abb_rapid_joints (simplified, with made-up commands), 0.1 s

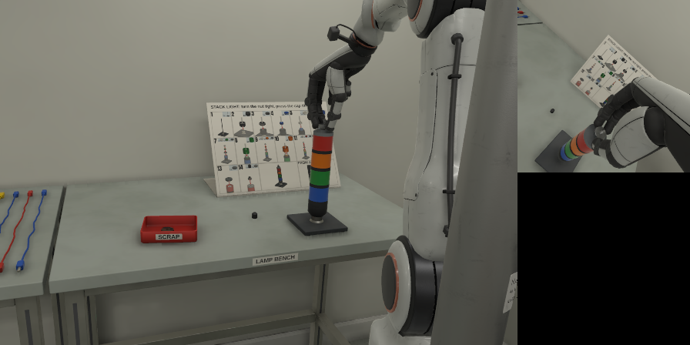R joints 38 7 87 5 66 -57, 583 -296 274, 0 2 -100, 99 -12 -1, 17, tips 20 48 176, 34 87 178, 9 86 177, -14 58 84, -30 58 76. Torso joints 389. Camera -215 487 461, 77 -57 -28, -58 -81 4
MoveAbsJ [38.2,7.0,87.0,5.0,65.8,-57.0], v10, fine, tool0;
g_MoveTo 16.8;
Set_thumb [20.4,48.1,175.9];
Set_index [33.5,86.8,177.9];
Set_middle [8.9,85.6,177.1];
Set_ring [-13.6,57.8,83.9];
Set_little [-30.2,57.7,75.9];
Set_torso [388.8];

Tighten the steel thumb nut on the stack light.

MoveAbsJ [34.3,3.1,91.4,-4.7,57.5,-32.8], v400, fine, tool0;
g_MoveTo 2.1;
Set_thumb [23.3,59.2,172.8];
Set_index [32.4,81.7,175.8];
Set_middle [8.8,81.0,175.4];
Set_ring [-14.6,58.8,80.9];
Set_little [-30.2,58.7,72.9];
